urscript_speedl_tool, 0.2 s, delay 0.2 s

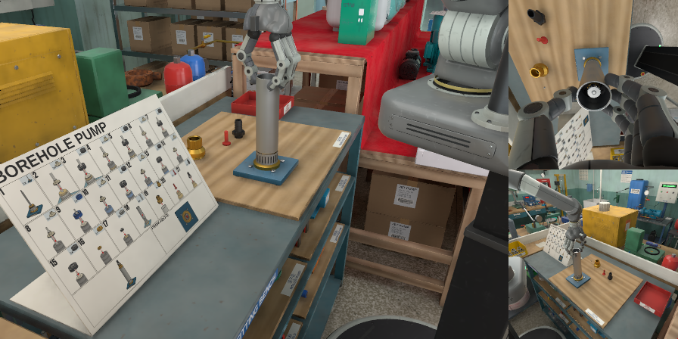R 32 274 1010, 2 100 -1, 86 -2 -51, 55, tips 0 -39 176, 30 27 177, 0 39 178, -30 27 177. Base. Camera 546, 0 47 88, 100 0 0

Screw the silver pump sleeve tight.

speedl(in_tool([0.000, 0.000, 0.000, 0.00, 0.00, 0.00]), a=5)
rq_move(149)
set_thumb([0.000, -0.023, 0.001])
set_index([0.000, 0.019, 0.000])
set_middle([0.000, 0.014, -0.001])
set_ring([0.000, 0.016, 0.000])
set_base([0.000, 0.000, 0.00])
